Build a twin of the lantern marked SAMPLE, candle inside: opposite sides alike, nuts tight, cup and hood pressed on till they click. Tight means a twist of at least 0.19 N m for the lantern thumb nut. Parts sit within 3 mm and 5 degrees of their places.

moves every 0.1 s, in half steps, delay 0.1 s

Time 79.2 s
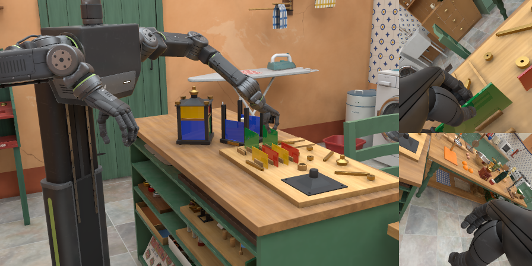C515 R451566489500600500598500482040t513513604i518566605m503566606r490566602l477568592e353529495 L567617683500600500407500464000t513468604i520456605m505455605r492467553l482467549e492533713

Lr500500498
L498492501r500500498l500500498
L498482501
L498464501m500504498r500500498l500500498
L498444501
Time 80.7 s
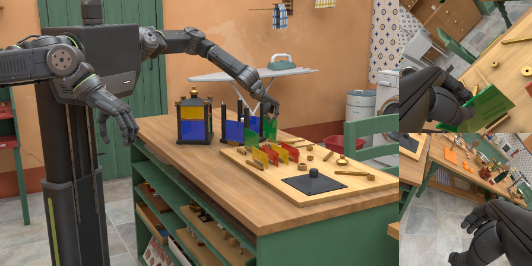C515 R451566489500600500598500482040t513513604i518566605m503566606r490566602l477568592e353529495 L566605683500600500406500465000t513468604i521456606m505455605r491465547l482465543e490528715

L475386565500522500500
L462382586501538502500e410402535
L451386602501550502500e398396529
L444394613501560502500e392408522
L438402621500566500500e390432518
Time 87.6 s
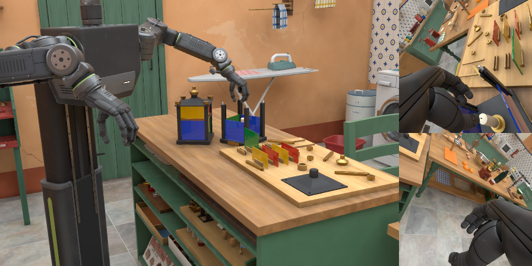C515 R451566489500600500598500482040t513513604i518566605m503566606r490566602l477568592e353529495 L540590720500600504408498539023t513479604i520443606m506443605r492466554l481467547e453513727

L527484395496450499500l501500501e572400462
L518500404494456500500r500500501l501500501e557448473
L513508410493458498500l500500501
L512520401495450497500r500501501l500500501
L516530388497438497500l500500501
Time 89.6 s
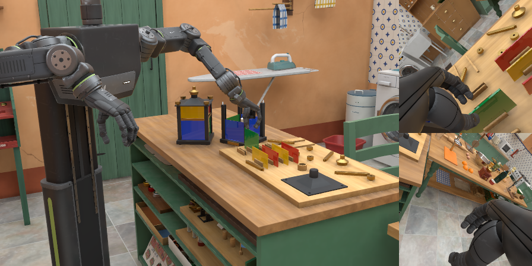C515 R451566489500600500598500482040t513513604i518566605m503566606r490566602l477568592e353529495 L547612675500600501406500465019t513477604i520445606m506444605r492467556l482467550e486527718

L499540503t500499500i500502500m499500500r500499500l500499500
Lt500497499i500503499m500502499r500499500
Lt499500500i500499500m500501500r500500501l500500501
Lt500498500i500502500
Lt500495499i500503500m500502500r500500498l500500498
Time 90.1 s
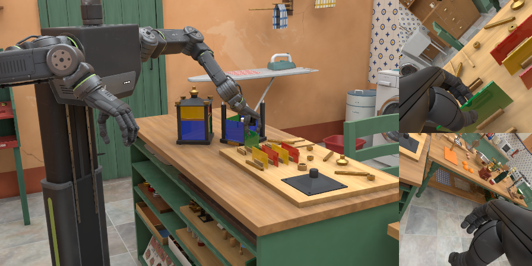C515 R451566489500600500598500482040t513513604i518566605m503566606r490566602l477568592e353529495 L547617676500600501407500464014t513474604i520448605m505446605r492466556l482467550e487529717

Lt500498501i500504500m500503501r500501500l501500500
Lt500498501i500505500m500504501l500500501
Lt500498501i500505500m500504500r500500501l500500501
Lt500496500i500505500m500505500
Lt500495500i500505500m500505500
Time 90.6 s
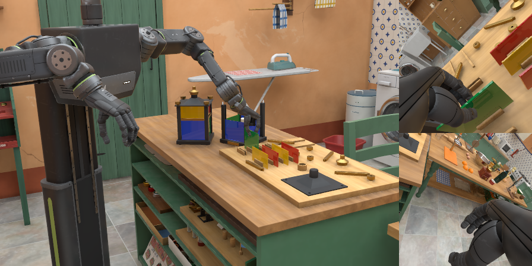C515 R451566489500600500598500482040t513513604i518566605m503566606r490566602l477568592e353529495 L547617676500600501407500464005t513470605i520454605m505451605r492467556l482467550e488529717

Lt500499500i500501500m500505500
Lm500505499
Lt500494498i499505498m500501499
Lt501487496i499504498m500502498r500500498l500500498
Lt501483494i499505498m500503498
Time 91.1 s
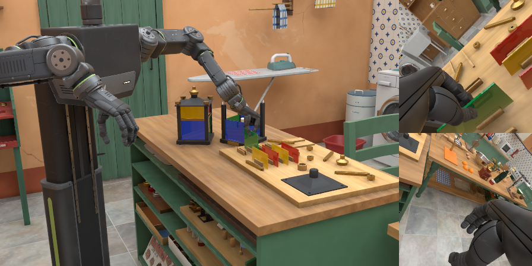C515 R451566489500600500598500482040t513513604i518566605m503566606r490566602l477568592e353529495 L547617676500600501407500464001t513470605i520458606m505456605r492466555l482467550e488529717

Lr500500497l501500498
Lt501485495l501499498
Lt501486495r500500498
L500492500r500500498l500500498
L500480500
L500464500r500500498l500500498
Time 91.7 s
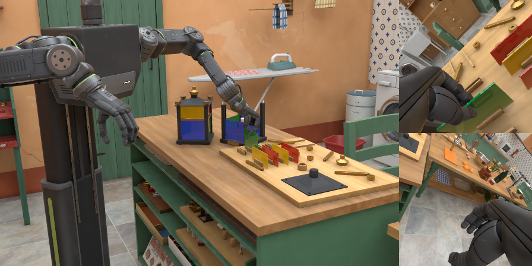C515 R451566489500600500598500482040t513513604i518566605m503566606r490566602l477568592e353529495 L547617676500600501407500464000t513469605i520458606m505456604r492466552l482466547e488529717

L500446500
L500444500t502486495r500500498l500499498
L500460500
Lt503486495i499503499m499505497r500499498
hold
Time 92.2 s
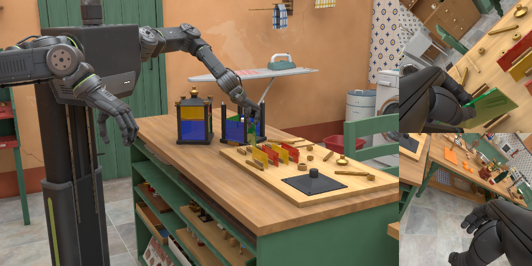C515 R451566489500600500598500482040t513513604i518566605m503566606r490566602l477568592e353529495 L547608676500600501407500464000t512469605i520458605m506455605r492466549l482466544e485525719

hold
hold
L502478514500504500500
L510454530500510500500
L517426553500526500500
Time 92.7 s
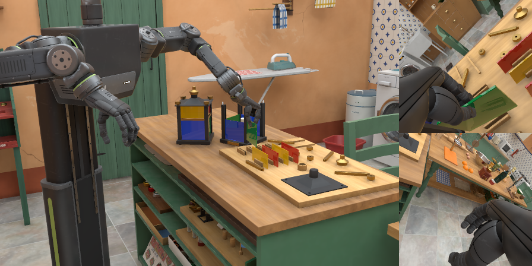C515 R451566489500600500598500482040t513513604i518566605m503566606r490566602l477568592e353529495 L547607676500600501406500465000t512468605i520458606m505455605r492465548l482465544e484525719

L521408573500544500500
L521396584500558500500e416432527
L518390589500566500500e418432520
L517390593500568500500
L519392599501570497500
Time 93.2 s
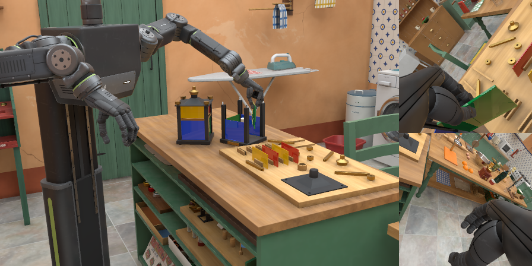C515 R451566489500600500598500482040t513513604i518566605m503566606r490566602l477568592e353529495 L551590689498600501400498493000t512468605i520458606m505455605r492465548l482465544e471513724

L518396608501572496500
L515404611500574494500
L508432603499566496500
L502466584499554496500
L499502555499536498500
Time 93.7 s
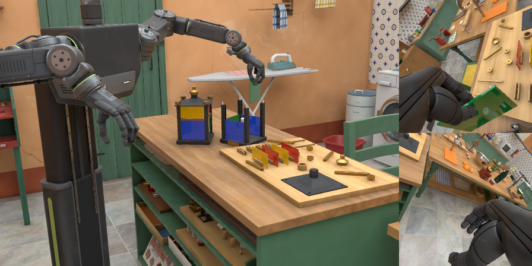C515 R451566489500600500598500482040t513513604i518566605m503566606r490566602l477568592e353529495 L554571711500600503408499540000t512468605i520457606m505455605r492465548l482465544e462512726

L498526526
L498528507
hold
hold
Lt504486495i498504498r499499499l500499499
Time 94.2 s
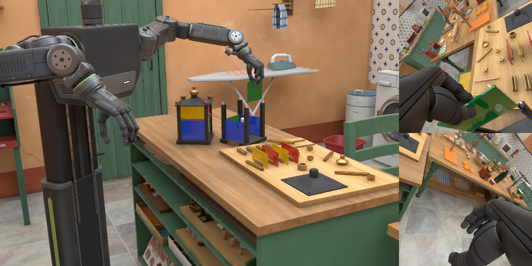C515 R451566489500600500598500482040t513513604i518566605m503566606r490566602l477568592e353529495 L555574718501600502416500554000t512468605i520457606m505455605r492465548l482465544e463516726

hold
hold
L497504499499502498500
L499510496501506497500
L499516496
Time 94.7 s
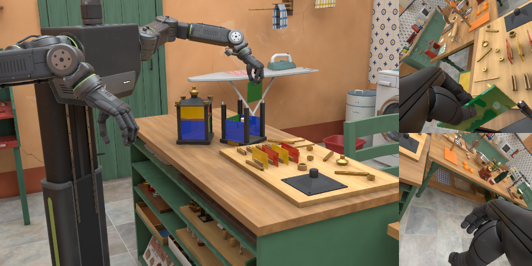C515 R451566489500600500598500482040t513513604i518566605m503566606r490566602l477568592e353529495 L555574718501600502416500554000t512468605i519457606m505455605r491465547l482464543e463517726

L499518498
hold
hold
hold
hold
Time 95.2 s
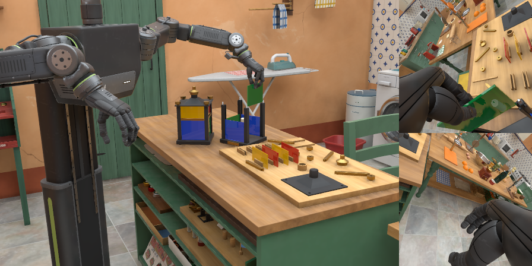C515 R451566489500600500598500482040t513513604i518566605m503566606r490566602l477568592e353529495 L555577717502600503417500556000t512468605i519457606m505455605r491465547l482464543e464517726

L497500499500502500500
L496502501498502501500
L496504501
L496508501
L498512501
L498514501
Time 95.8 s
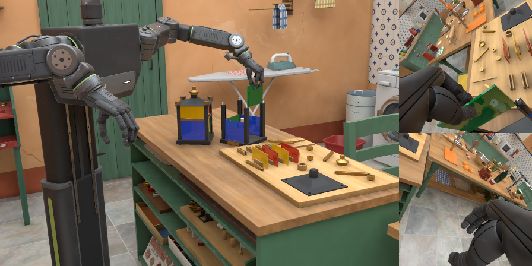C515 R451566489500600500598500482040t513513604i518566605m503566606r490566602l477568592e353529495 L555578717502600502418500557000t512468605i519457606m505455605r491465547l482464543e464518726

hold
hold
hold
hold
L496520499
L496542499
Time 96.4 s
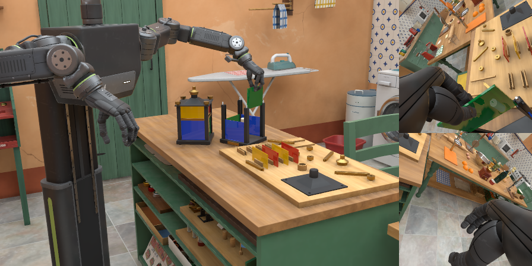C515 R451566489500600500598500482040t513513604i518566605m503566606r490566602l477568592e353529495 L555580717502600502418500557000t512468605i519457606m505455605r491465547l482464543e465518726

L496568499
L496584499
L496594499
L498596501
L496598501
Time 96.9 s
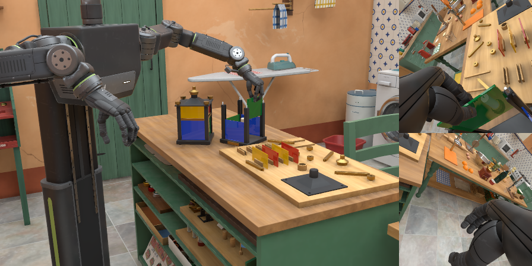C515 R451566489500600500598500482040t513513604i518566605m503566606r490566602l477568592e353529495 L554595717501600501418500557000t513468605i519457606m505455604r491465547l482464543e469523725

L497596503t503486495i500503499m500506497r500499500
L497582503
L498564501
L497546499
L497534499
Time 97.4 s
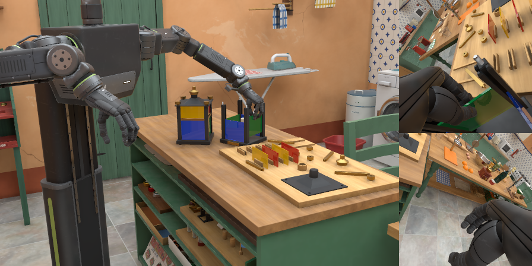C515 R451566489500600500598500482040t513513604i518566605m503566606r490566602l477568592e353529495 L554612718501600501418500557000t513468605i520457606m505455604r491464547l482464543e475528723

L497520499
L498510501
hold
hold
hold
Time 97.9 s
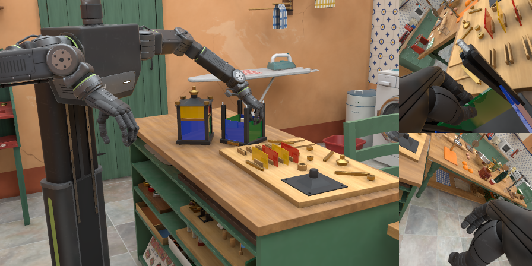C515 R451566489500600500598500482040t513513604i518566605m503566606r490566602l477568592e353529495 L554616717502600502418500557000t513468605i520457606m505455604r491464547l482464543e477529722

hold
Lt501493498i500501500m500503499
L497498499t500499500i500499500m500500501
L497496499t500501500m500499500
L497492499t500502500i500498501m500498500
L500468500t500502499i500496501m500497499
L503444497500498500500t500498499i500499500m500500499
L516436491501478502500t500503500i499495500m500496500
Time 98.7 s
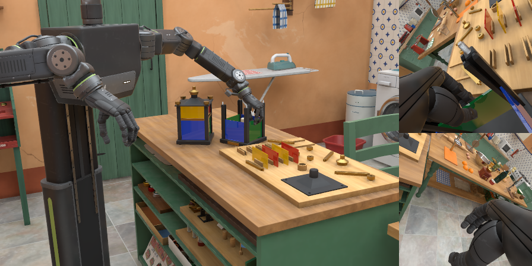C515 R451566489500600500598500482040t513513604i518566605m503566606r490566602l477568592e353529495 L555614717502600502418500557005t513472605i520455606m506453604r491464547l482464543e475528723

L531442479501456502500t500509500i500487500m500490501r500500501l500500502
L538464475500440500500t500510500i500486500m500488501r500502505l500501503
L540482473499434498500t500506500m500492501r500501504l501502505
L535498472499432498500i500496499r500501505l500501503
L533504471497434499500i500499499r500501504
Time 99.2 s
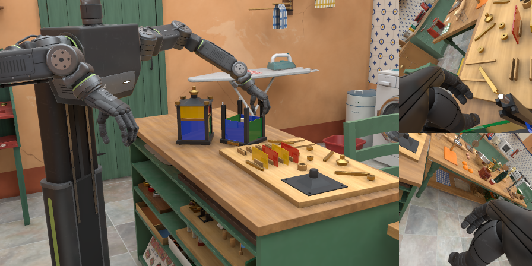C515 R451566489500600500598500482040t513513604i518566605m503566606r490566602l477568592e353529495 L560606714499600503405498532025t512480605i520442606m506442605r491465551l482466546e476522723

L531508471497434497500l501501503
L534512474497428497500r500500502l501501503
L536514476499420496500
L540516475501416496500r500500501
L541518472501412496500
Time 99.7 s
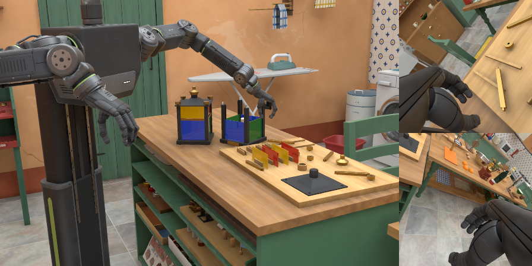C515 R451566489500600500598500482040t513513604i518566605m503566606r490566602l477568592e353529495 L567609708498600501402498478026t513480605i520441605m506441606r491466555l482467550e485525718

L541524470501412497500
L538530469501412497500
L538536467502412499500
L535542464502414499500
L532544462502426499500
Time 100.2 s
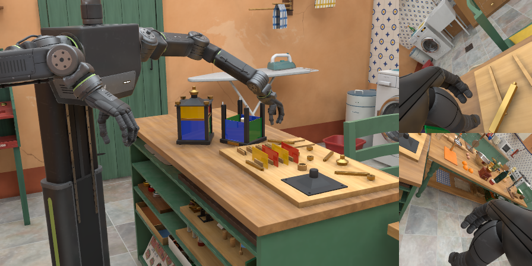C515 R451566489500600500598500482040t513513604i518566605m503566606r490566602l477568592e353529495 L575614703499600500428499431026t513480605i520441605m506441606r491466556l482467550e495535711

L525544467502444499500
L515532476502464499500
hold
hold
L498500501
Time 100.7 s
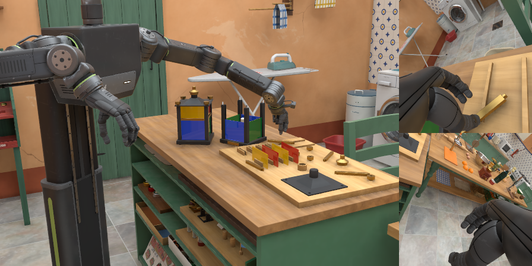C515 R451566489500600500598500482040t513513604i518566605m503566606r490566602l477568592e353529495 L580621697499600500458500409026t513480605i520441605m506441606r491466556l482467550e505546698

hold
hold
L498520501
L497542503t500497500i500502500m500502500
L497556503t500495499i500501500m500502499
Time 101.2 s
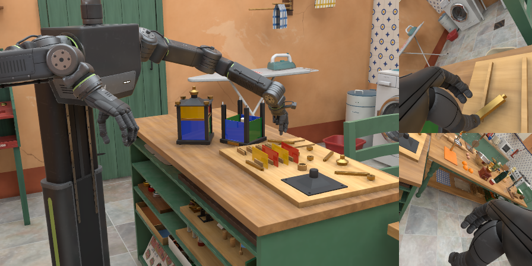C515 R451566489500600500598500482040t513513604i518566605m503566606r490566602l477568592e353529495 L581622697500600500459500409026t513480605i520441605m506441606r491466556l482467550e505546697

L497556503t501491498i500503500m499505499r500500498l500500498
L496538501t500499500i500499500m500501500r500500499l500501500
L496520501t500497500i500502500m500502500l500500499
Lt500504501i500501500m500499500r500500501l500500501
Lt500500501i500502500m500502500
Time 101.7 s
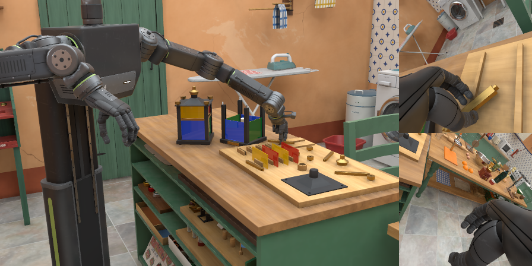C515 R451566489500600500598500482040t513513604i518566605m503566606r490566602l477568592e353529495 L580631697500600500459500409018t513474604i520443605m505445605r491466555l482467549e506551693

L498502501t500497500i500505500m500504500
Lt500495500
Lt500494500i500505500m500505500
Lt499500500i500506500m500505500
Li500507500m500501500
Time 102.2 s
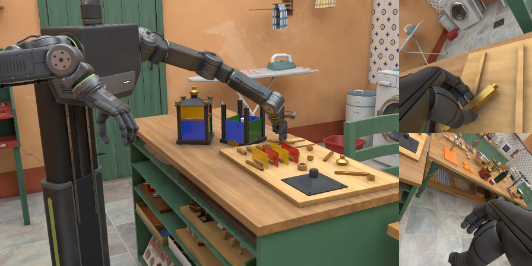C515 R451566489500600500598500482040t513513604i518566605m503566606r490566602l477568592e353529495 L580631698500600501459501409011t513472605i520445606m505449605r491466555l482467550e506551693

Li500507499m500499499
Li499509499m500499500
Li499508499m500499500
Lt501495499i499503499m500501500
Lt502489497i499505497m500504498r500500498l501500499
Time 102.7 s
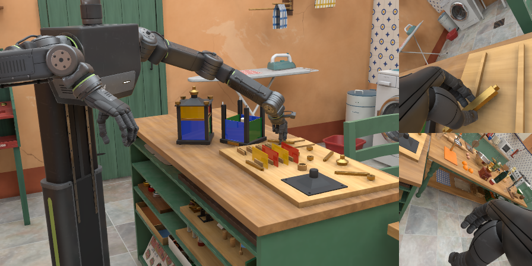C515 R451566489500600500598500482040t513513604i518566605m503566606r490566602l477568592e353529495 L580631698500600501459501409011t512474605i521451607m505449605r491466555l482467550e506551693

Lt502484495i498507497m499506498l501500498
Li498508497m499506498r500500497
L497500499t501487496l501500498
L498496501m500506497r500500498l501500498
L496480501i498509497r500500498
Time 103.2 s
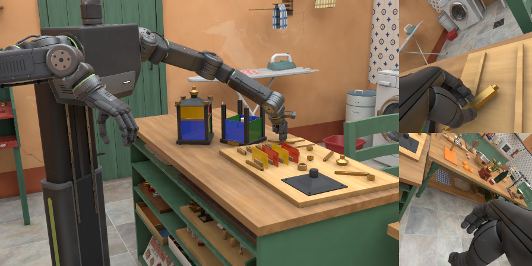C515 R451566489500600500598500482040t513513604i518566605m503566606r490566602l477568592e353529495 L580631697500600501459500409007t512470604i520451606m505450605r492466552l483467547e506551693

L494456502t502488496r500500498l500500498
L494448502
L494458502i499508497r500500498l500500498
hold
hold
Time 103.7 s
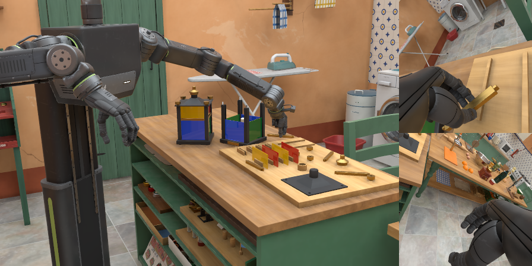C515 R451566489500600500598500482040t513513604i518566605m503566606r490566602l477568592e353529495 L580625698500600500459500409007t512471604i520451606m505450605r492467550l482467545e505548697

Lr500499498l500499499
hold
L496494501
L486472509
L472444517500502500500
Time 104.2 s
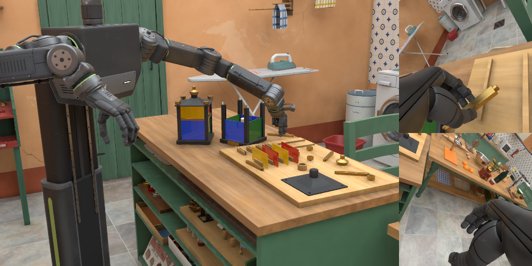C515 R451566489500600500598500482040t513513604i518566605m503566606r490566602l477568592e353529495 L579623698500600500459500409007t512471604i520452606m505451605r492466548l482466544e504546698

L448416534500506500500
L427400547500510500500
L408392555498514501500
L399392558499518503500
L393394551499520503500e394394574
